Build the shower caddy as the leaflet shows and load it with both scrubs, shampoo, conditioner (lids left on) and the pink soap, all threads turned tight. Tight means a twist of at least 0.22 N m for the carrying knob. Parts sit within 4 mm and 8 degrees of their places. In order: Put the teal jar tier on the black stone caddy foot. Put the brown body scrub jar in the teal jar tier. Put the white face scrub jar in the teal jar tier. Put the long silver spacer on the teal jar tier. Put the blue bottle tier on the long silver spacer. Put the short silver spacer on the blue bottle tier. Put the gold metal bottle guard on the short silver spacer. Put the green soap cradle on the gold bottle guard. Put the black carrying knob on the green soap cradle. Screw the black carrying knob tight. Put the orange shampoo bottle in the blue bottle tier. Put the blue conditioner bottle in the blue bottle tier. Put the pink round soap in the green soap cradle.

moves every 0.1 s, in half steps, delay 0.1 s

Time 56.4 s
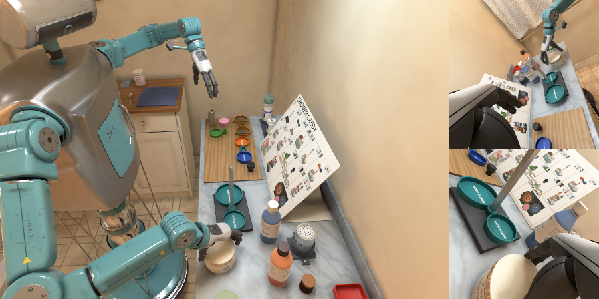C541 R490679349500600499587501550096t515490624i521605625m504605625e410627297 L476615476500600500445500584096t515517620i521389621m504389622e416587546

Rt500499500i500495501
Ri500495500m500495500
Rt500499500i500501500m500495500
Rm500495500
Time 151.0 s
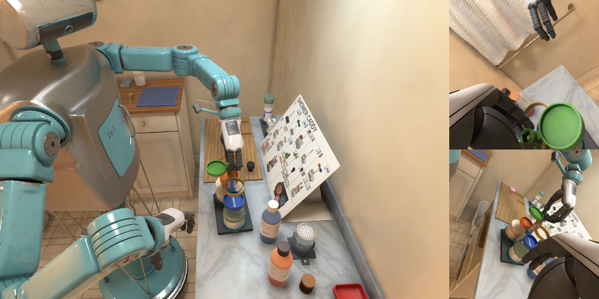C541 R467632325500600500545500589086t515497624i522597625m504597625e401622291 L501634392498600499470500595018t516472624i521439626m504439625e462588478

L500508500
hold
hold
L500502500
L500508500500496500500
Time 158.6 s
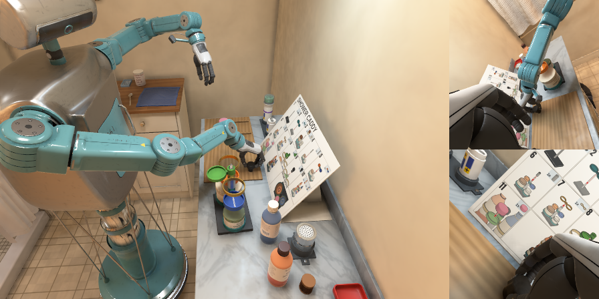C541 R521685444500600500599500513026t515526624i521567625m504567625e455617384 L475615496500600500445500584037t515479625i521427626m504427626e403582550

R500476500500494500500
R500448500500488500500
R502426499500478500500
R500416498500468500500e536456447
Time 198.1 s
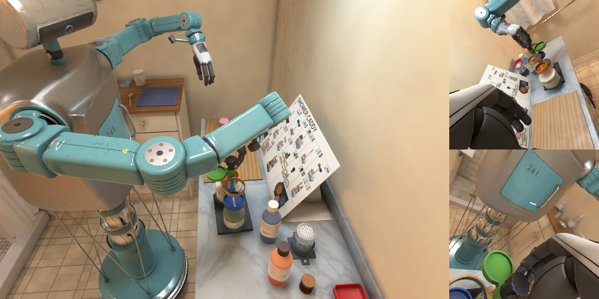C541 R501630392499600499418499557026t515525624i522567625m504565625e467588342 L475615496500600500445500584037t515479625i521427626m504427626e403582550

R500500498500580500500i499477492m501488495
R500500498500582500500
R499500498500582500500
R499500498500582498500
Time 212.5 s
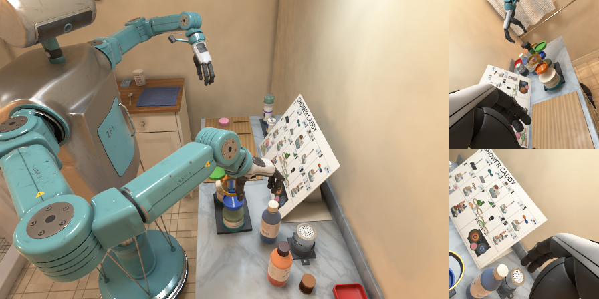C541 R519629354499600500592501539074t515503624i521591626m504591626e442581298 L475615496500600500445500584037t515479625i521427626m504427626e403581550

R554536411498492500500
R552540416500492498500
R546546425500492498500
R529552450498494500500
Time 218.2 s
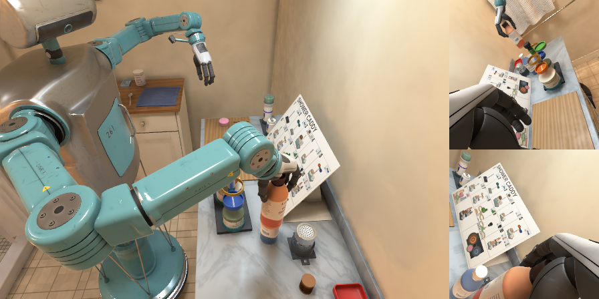C541 R525616353499600500580501559050t515514624i521578626m504578626e446578302 L475615496500600500445500584037t515479625i521427626m504427626e403582550

R469436573500490502500
R467438572500490502500
R467444572500490500500
R465450572500490500500
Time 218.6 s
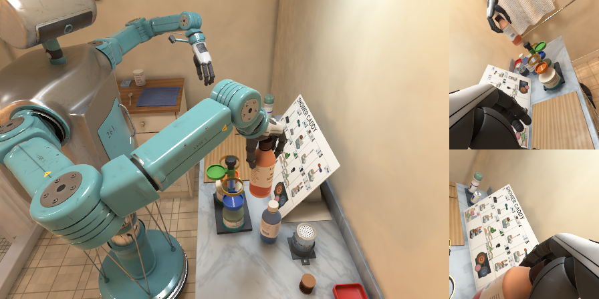C541 R519603368498600500576501565050t515514624i521578626m504578626e448572306 L475615496500600500445500584037t515479625i521427626m504427626e403582550

R465454574502492500500
R464460577501492502500
R461468579500492502500e516470533
R459480580500492500500
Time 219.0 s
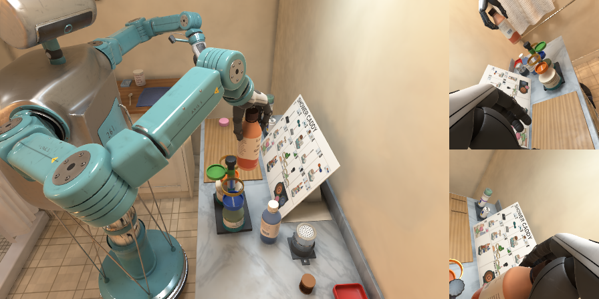C541 R510594386498600500571502570050t515514624i521578626m504578626e453565313 L475615496500600500445500584037t515479625i521427626m504427626e403582550

R459492580502492500500
R463498573502490500500
R468500562500490502500
R474506547500492502500
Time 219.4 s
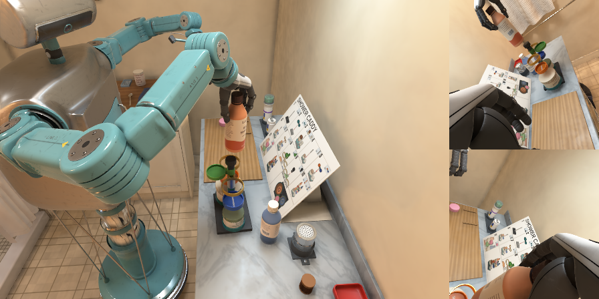C541 R503593399498600500567501574050t515514624i521578626m504578626e456563318 L475615496500600500445500584037t515479625i521427626m504427626e403582550

R481516534500494500500
R489542520500494500500
R496564509502494500500e503522495
R500568502e502524492
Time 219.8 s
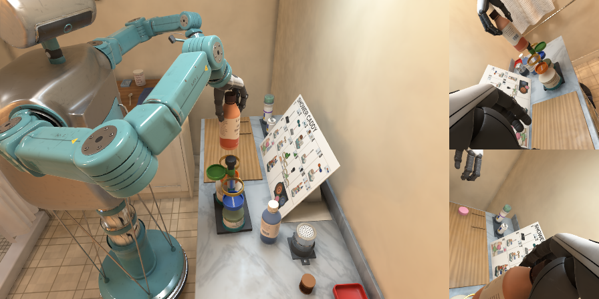C541 R500599406497600499564502577050t515514624i521578626m504578626e458564322 L475615496500600500445500584037t515479625i521427626m504427626e403582550

R500558498500498500500e503526495
R498544500t499517497m501493498
R500530500
R500516500
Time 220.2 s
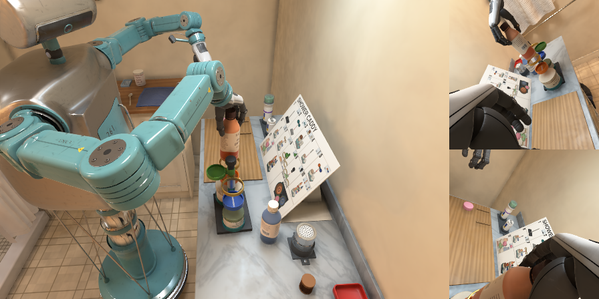C541 R500611406497600500562502578050t514514624i521578626m504578626e459570321 L475615496500600500445500584037t515479625i521427626m504427626e403582550

R500506500
hold
Rt502517498
hold
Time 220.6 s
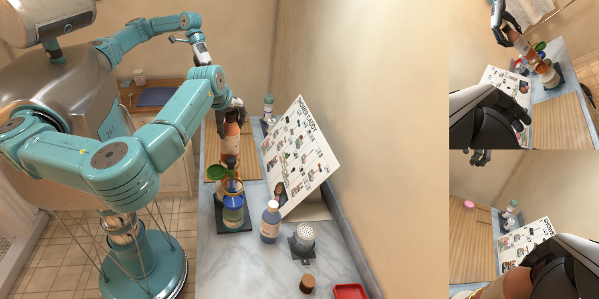C541 R500612406497600500562502578050t513514624i521578626m504578625e459571320 L475615496500600500445500584037t515479625i521427626m504427626e403582550

R500500498
R500504498500500498500
R498506500
R498508500
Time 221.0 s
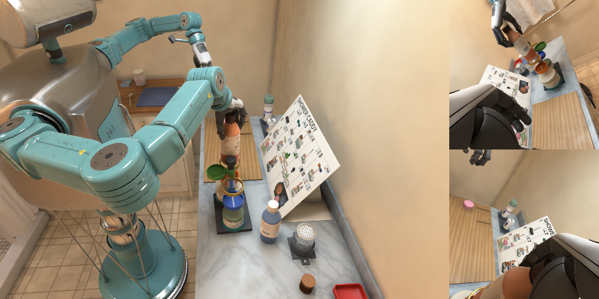C541 R500613406498600500562502578050t514514624i521578626m504578625e459571320 L475615496500600500445500584037t515479625i521427626m504427626e403582550

R500510500
R500510500
R500510502
R500508500
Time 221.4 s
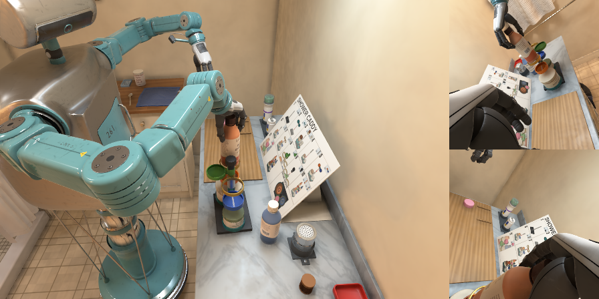C541 R500615406498600500562501578050t514514624i521578626m504578625e459572320 L475615496500600500445500584037t515479625i521427626m504427626e403582550

R500508500
R500510500
R498510500
R498508500
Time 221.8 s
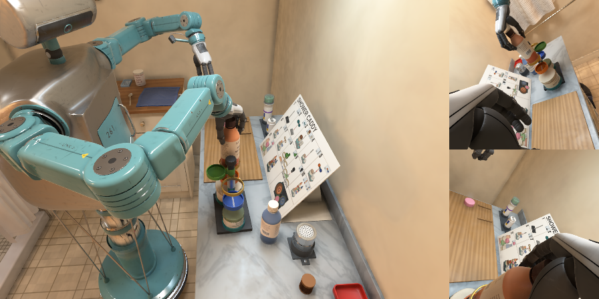C541 R500618406498600500562501578050t514514624i521578626m504578625e459574319 L475615496500600500445500584037t515479625i521427626m504427626e403582550

R500508500
R500510500
R500510500
R500510500
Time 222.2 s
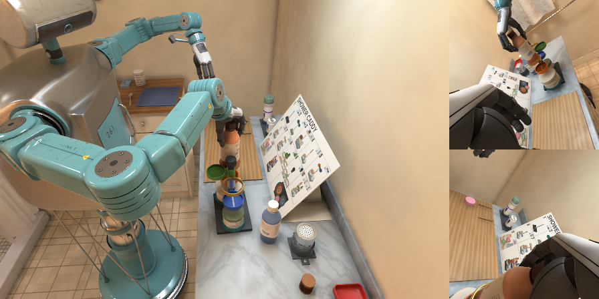C541 R500620406498600500562501578050t514514624i521578626m504578625e459575319 L475615496500600500445500584037t515479625i521427626m504427626e403582550

R500510500
R498510500
R498510501
R500508502
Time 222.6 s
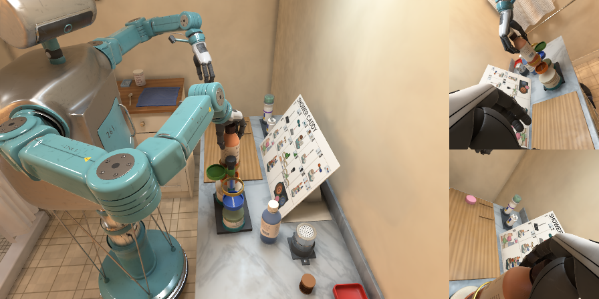C541 R500622406498600500562502578050t514514624i521578626m504578625e459576319 L475615496500600500445500584037t515479625i521427626m504427626e403582550

R500508500t502517498
R500510500
R500510500
R500510500
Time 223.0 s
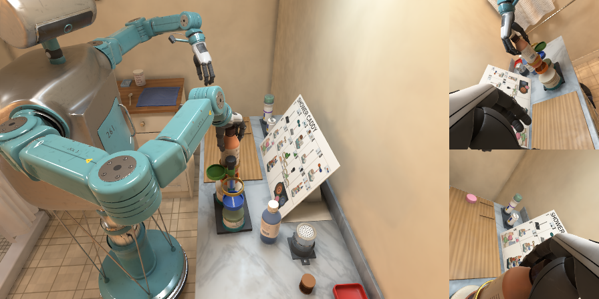C541 R500625406498600500562501578050t515514624i521578626m504578625e459577319 L475615496500600500445500584037t515479625i521427626m504427626e403582550

R500508500
R498508500
R498508500
R500510500
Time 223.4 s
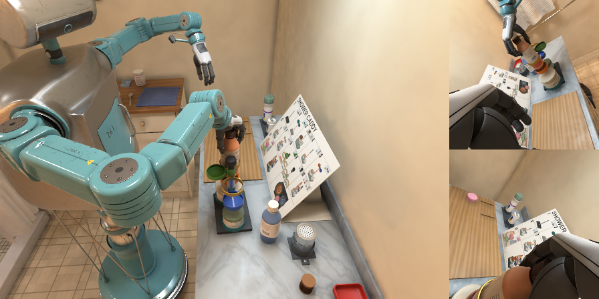C541 R499627406498600500562502578050t515514624i521578626m504578625e459578319 L475615496500600500445500584037t515479625i521427626m504427626e403582550

R500510500e500498500
R500510500
R500506500
R500502500
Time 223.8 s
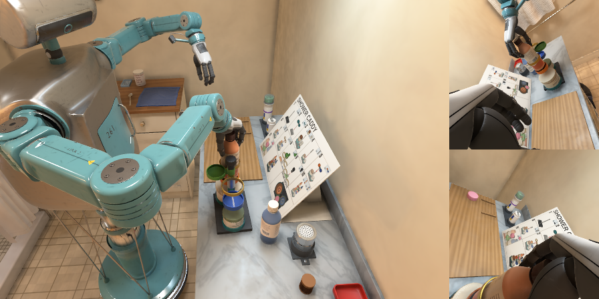C541 R500629406498600500562502578050t515514624i521578626m504578625e459579319 L475615496500600500445500584037t515479625i521427626m504427626e403582550

hold
hold
hold
R498502501
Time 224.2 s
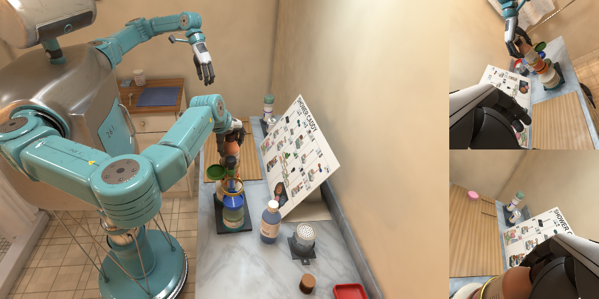C541 R500630406498600500562501578050t515514624i521578626m504578625e459579319 L475615496500600500445500584037t515479625i521427626m504427626e403582550

R498506501
R500508500500500502500
R500508500
R500508500
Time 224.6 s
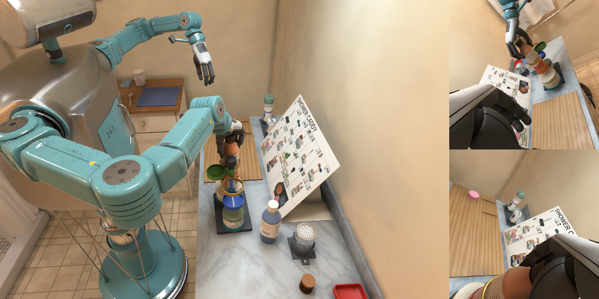C541 R499631406497600500563502578050t515514624i521578626m504578625e459580319 L475615496500600500445500584037t515479625i521427626m504427626e403582550

R498508500
R500506500
R500508500t501513499i500493499m500495499
Rt500504500i500498500m500498500
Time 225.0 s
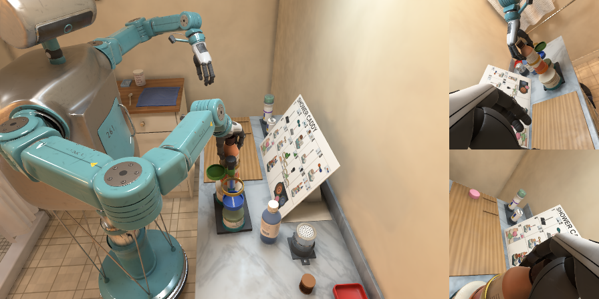C541 R499633406497600500562502578050t515514624i521578626m504578625e459581319 L475615496500600500445500584037t515479625i521427626m504427626e403582550

Rt500499500i500501500m500501500
Rt500499500m500502500
Rt500499500i500502500m500502500
Rt500498500i500502500m500502500
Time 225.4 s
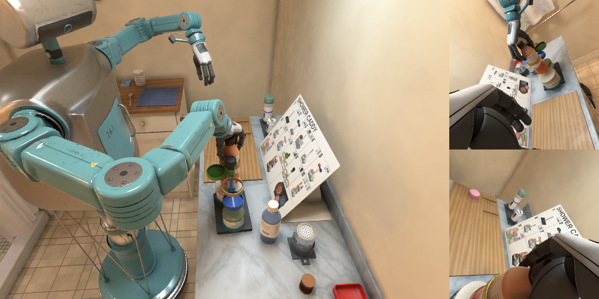C541 R499633406497600500562502578054t515511625i521579626m504580625e459581319 L475615496500600500445500584037t515479625i521427626m504427626e403582550

Rt500495500i500507500m500505500
Rt500490500i500511500m500510500
Ri500509500
Rt500496500
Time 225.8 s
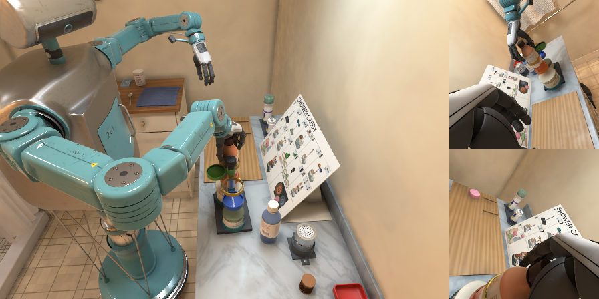C541 R499633406497600500562502578069t515504625i521588626m504587626e459581319 L475615496500600500445500584037t515479625i521427626m504427626e403582550

Rt500500499
Rt500502500
Rt500501500
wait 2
R500478500500502500500
R502454499500504500500
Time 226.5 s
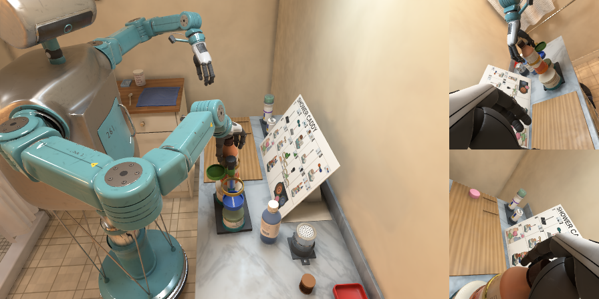C541 R499633406497600499563502578073t515503624i521591626m504590625e459580319 L475615496500600500445500584037t515479625i521427626m504427626e403582550

R516438486500510498500
R533438467500516498500t500499500m500501500
R551456447500520498500
R562478433500520500500e487488480
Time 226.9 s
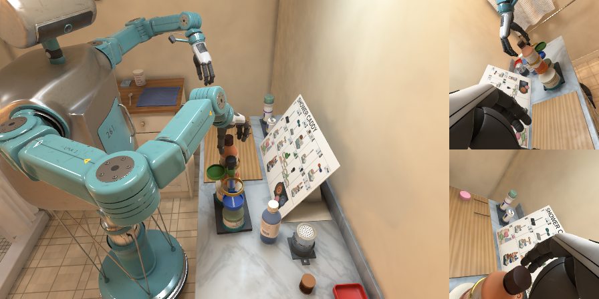C541 R503623403498600500568501574073t515503624i521591626m504590625e458576318 L475615496500600500445500584037t515479625i521427626m504427626e403582550

R566500426500518500500e484498475
R565510424500518498500
R561520423499516498500
R559526422499514498500
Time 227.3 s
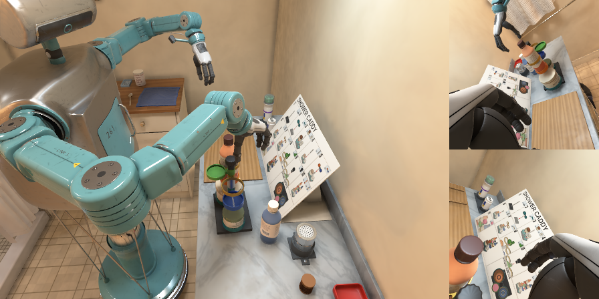C541 R517621386499600501578501563074t515502625i521591626m504591625e455577313 L475615496500600500445500584037t515479625i521427626m504427626e403582550

R557532422499512498500
R552540426500512500500
R538558448500514498500
R522576471499516498500e499524498
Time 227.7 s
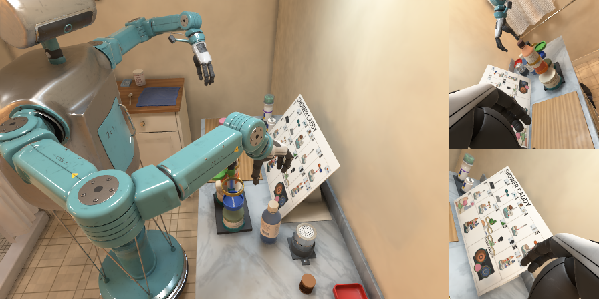C541 R529629371499600501583501555074t515502625i521591626m504591625e453582311 L475615496500600500445500584037t515479625i521427626m504427626e403582550

R509574488499512498500
R503556497500508500500
R498532500500504500500
hold
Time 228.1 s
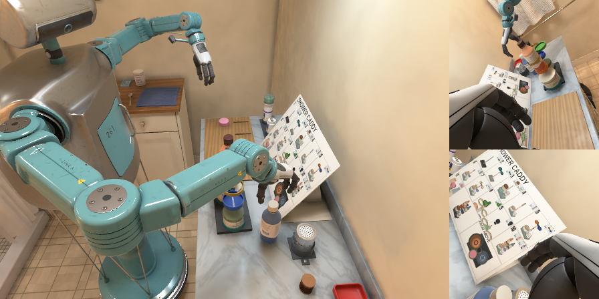C541 R531641368500600500587500549074t515502625i521591626m504591625e454585311 L475615496500600500445500584037t515479625i521427626m504427626e403582550

hold
hold
R502522500
R502546500
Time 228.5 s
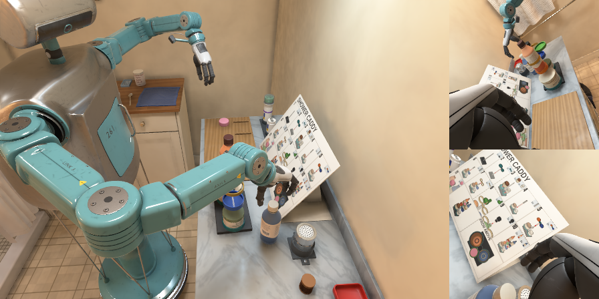C541 R530643368500600500588500548074t515502625i521591626m504591625e453586311 L475615496500600500445500584037t515479625i521427626m504427626e403582550

R500562500
R500562500
R500564500
R500562500
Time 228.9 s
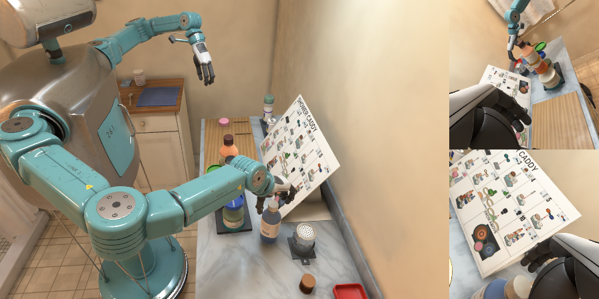C541 R530654368500600500587500548074t515502625i521591626m504591625e454591312 L475615496500600500445500584037t515479625i521427626m504427626e403582550

R500554500e504518509
R500544500
R500524500
hold
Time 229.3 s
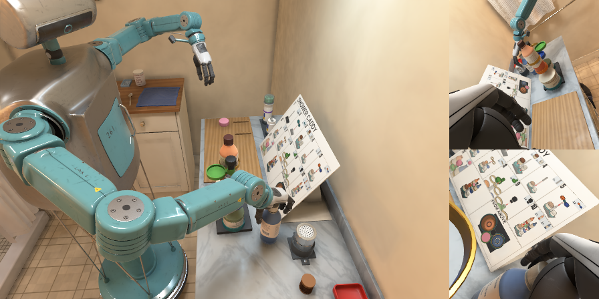C541 R531665368500600500587500549074t515502625i521591626m504591625e455596314 L475615496500600500445500584037t515479625i521427626m504427626e403582550

hold
Rt500502500i500499500m500497500
Rt500504500i500497500m500495500
Rt500504500m500495500
